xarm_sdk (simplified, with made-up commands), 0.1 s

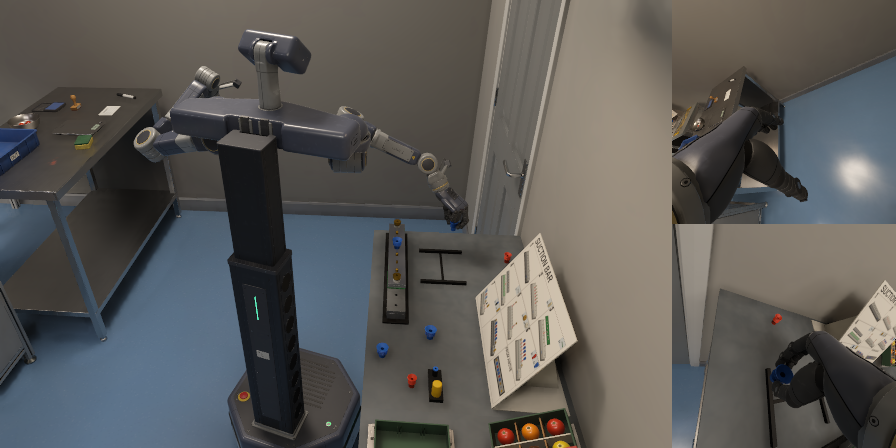R 363 -499 960, 1 0 -100, -26 -97 0, 20, tips 15 29 124, 23 63 126, 6 64 125, -10 42 56, -22 42 51. L 426 451 1184, 0 0 -100, -82 -57 0, 96, tips 15 12 123, 21 -106 124, 4 -106 125, -13 -107 122, -28 -104 102. Base. Camera -1230 -694 2023, 77 31 -56, 36 -93 -2
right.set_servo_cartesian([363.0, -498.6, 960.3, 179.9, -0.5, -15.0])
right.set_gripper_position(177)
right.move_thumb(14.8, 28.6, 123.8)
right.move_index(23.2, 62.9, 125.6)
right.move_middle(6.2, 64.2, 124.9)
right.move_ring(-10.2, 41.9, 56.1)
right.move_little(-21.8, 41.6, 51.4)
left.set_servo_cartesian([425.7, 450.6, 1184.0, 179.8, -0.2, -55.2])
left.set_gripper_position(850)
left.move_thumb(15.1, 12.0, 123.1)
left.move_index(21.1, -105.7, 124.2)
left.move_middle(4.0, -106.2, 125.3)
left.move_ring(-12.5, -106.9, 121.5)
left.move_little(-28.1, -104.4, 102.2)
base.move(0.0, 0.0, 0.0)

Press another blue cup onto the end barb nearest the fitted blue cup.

right.set_servo_cartesian([346.8, -446.2, 969.4, 180.4, 0.0, -15.5])
right.set_gripper_position(46)
right.move_thumb(15.4, 38.8, 121.2)
right.move_index(22.6, 58.0, 124.3)
right.move_middle(6.0, 59.4, 123.2)
right.move_ring(-10.2, 43.4, 55.6)
right.move_little(-21.4, 41.6, 51.2)
left.set_servo_cartesian([425.6, 451.0, 1183.9, 179.8, -0.3, -55.2])
